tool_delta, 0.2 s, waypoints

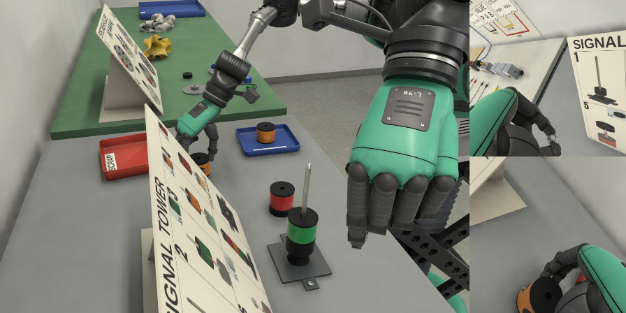R -86 469 740, 0 100 1, -84 1 -54, 43, tips 15 17 124, 24 75 126, 6 75 125, -10 43 56, -22 42 51. L 117 246 270, -1 100 0, 43 1 90, 1, tips 15 -36 124, 17 -59 126, 6 -45 63, -10 -43 56, -22 -42 51. Base. Camera 518, 0 53 85, 100 1 0

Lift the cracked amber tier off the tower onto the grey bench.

R501500515500500500485t500516497i499492499m500493498r500499500l501500500 L500500500500500500499t501490497i501510496m500500500r500500499l501501500 B500500500
